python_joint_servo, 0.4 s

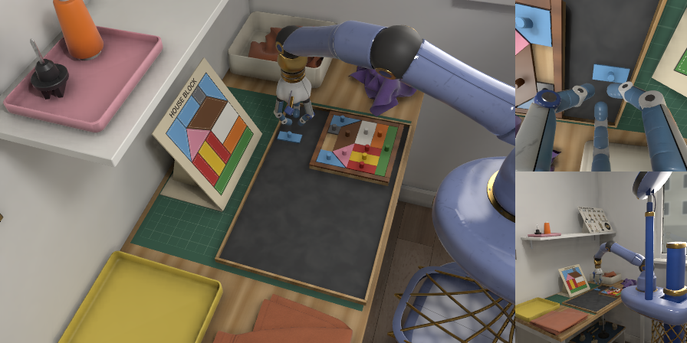R joints -13 61 -34 68 34 61 -15, 644 -51 82, 0 0 -100, 99 -14 0, 19, tips 0 -18 146, 15 9 147, -15 9 146. Torso joints 529. Base. Camera 134 822 1092, 38 -51 -77, -85 -52 -8
arm.servo_j([-0.229, 1.062, -0.593, 1.193, 0.590, 1.056, -0.264])
arm.gripper.move(0.019)
arm.move_thumb(0.000, -0.018, 0.146)
arm.move_index(0.015, 0.009, 0.147)
arm.move_middle(-0.015, 0.009, 0.146)
torso.move(0.529)
base.move(0.000, 0.000, 0.000)

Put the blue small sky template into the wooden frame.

arm.servo_j([-0.232, 1.111, -0.609, 1.114, 0.615, 1.091, -0.108])
arm.move_thumb(0.000, -0.017, 0.146)
